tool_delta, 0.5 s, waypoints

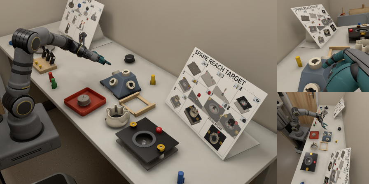R -178 737 1331, 68 59 43, 53 1 -85, 45, tips 12 0 105, 13 78 105, 6 37 62. Base. Camera 870, -1 58 82, 100 1 0

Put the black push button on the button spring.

R588397651551505464499t501500500i500500500m500500500
